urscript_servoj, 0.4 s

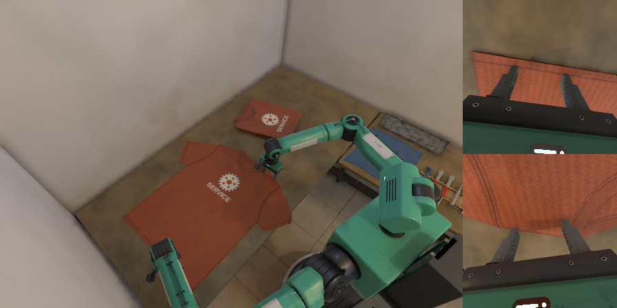R joints 89 14 -95 86 -90 84 -31, 602 18 35, 0 0 -100, 98 22 0, 67. L joints -23 91 15 95 90 -82 -72, 463 636 35, -1 0 -100, 98 22 -1, 66. Torso joints 530. Base. Camera 10 610 1242, 53 -33 -78, -56 -83 -3
servoj([1.5576, 0.2443, -1.6662, 1.4939, -1.5795, 1.4695, -0.5440]) # right
rq_move(101) # right
servoj([-0.4029, 1.5949, 0.2685, 1.6620, 1.5789, -1.4377, -1.2547]) # left
rq_move(102) # left
set_torso([0.530])
set_base([0.000, 0.000, 0.0000])

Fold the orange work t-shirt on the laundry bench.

servoj([1.5455, 0.2396, -1.6735, 1.4896, -1.5901, 1.4587, -0.5423]) # right
servoj([-0.4284, 1.6128, 0.2525, 1.6546, 1.5928, -1.3952, -1.2572]) # left
